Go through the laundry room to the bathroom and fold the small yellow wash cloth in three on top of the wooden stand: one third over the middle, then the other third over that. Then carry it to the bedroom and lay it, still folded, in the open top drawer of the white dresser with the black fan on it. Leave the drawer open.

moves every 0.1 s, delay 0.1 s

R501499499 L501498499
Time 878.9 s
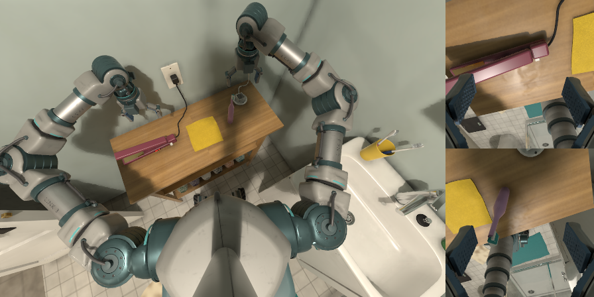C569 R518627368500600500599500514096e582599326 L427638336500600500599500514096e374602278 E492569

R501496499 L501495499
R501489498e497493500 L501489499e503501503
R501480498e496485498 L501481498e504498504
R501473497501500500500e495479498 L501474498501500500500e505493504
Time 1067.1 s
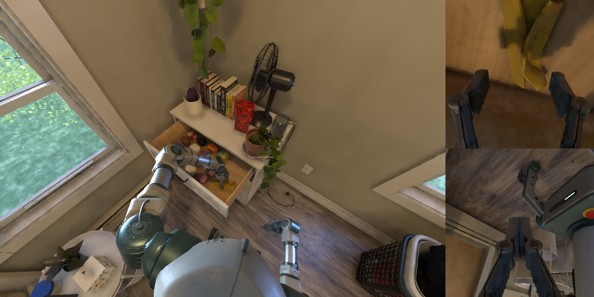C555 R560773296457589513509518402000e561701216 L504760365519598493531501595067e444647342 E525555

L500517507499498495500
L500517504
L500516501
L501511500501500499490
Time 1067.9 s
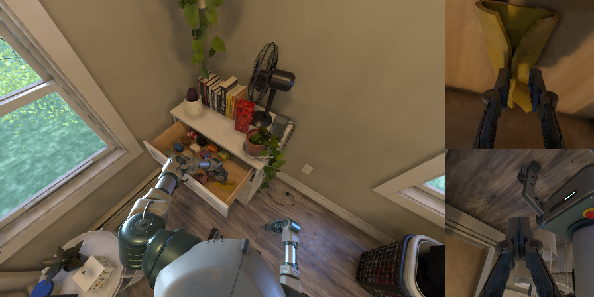C555 R560773296457589513509518402000e561701216 L505770369525597493529500596020e448660336 E525555

L501499504
L501499505500499500488
L502500505
L502500502
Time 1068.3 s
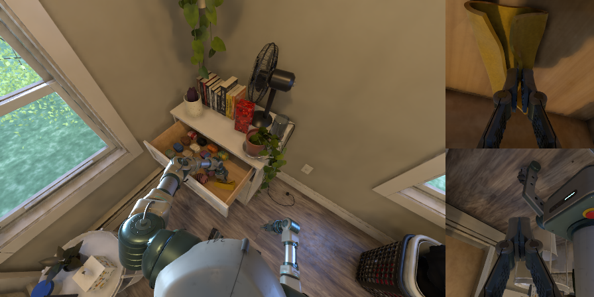C555 R560773296457589513509518402000e561701216 L505770372525596492528500596003e450661335 E525555

hold
L500496500
L500493499
L500493499
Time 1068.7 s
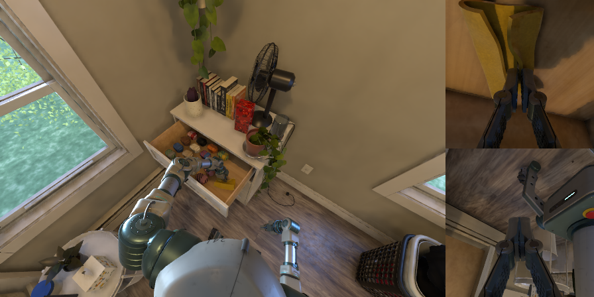C555 R560773296457589513509518402000e561701216 L506770373525596492528500596003e452662334 E525555

hold
hold
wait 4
L501498500
hold
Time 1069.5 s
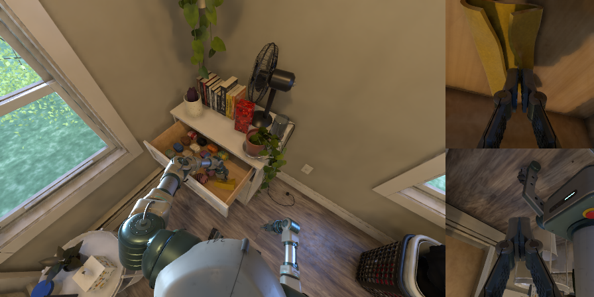C555 R560773296457589513509518402000e561701216 L506769372525596492528500596003e451661335 E525555

L500498499
hold
hold
hold
L498493494504503499500
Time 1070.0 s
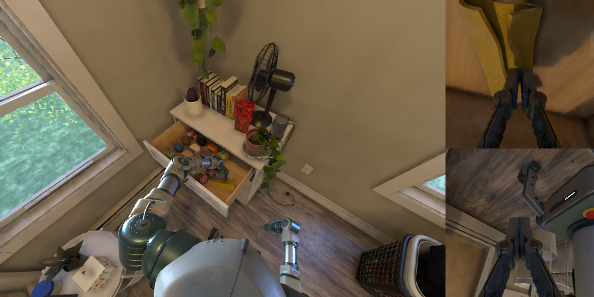C555 R560773296457589513509518402000e561701216 L506769373525596492528500596003e451661335 E525555

L496488489507506497500
L494488485508508495500
L494492483508508495500
L494499482507508496500
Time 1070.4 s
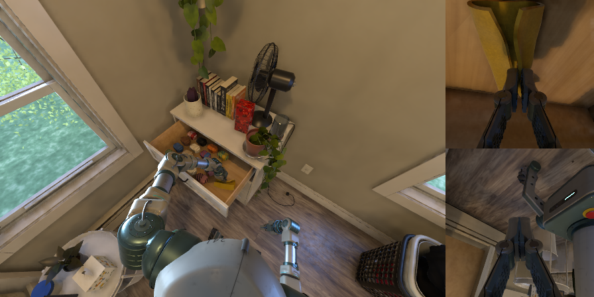C555 R560773296457589513509518402000e561701216 L504766369528596499535491593003e443655338 E525555

L495504483506508497500
L495507485e499501499
L496508488501502499500
L498510491
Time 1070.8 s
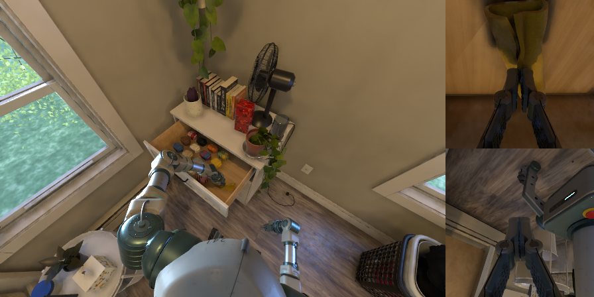C555 R560773296457589513509518402000e561701216 L502768363533594504543481588003e439654338 E525555

L498511492
L499505496
hold
hold
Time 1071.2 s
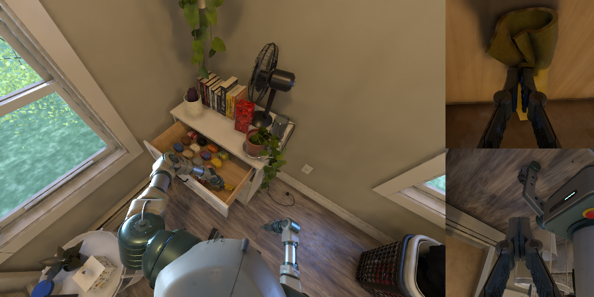C555 R560773296457589513509518402000e561701216 L501773360533594504543481588003e440657337 E525555

hold
hold
L501499498501500500513
hold
hold
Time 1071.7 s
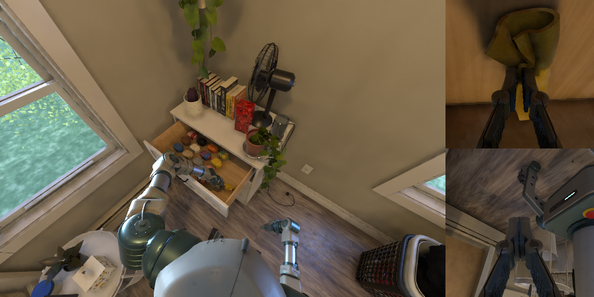C555 R560773296457589513509518402000e561701216 L501773360533594504543481588011e440656337 E525555

hold
L500497498499500501500
L498495493494500504500
L497491488489500506500
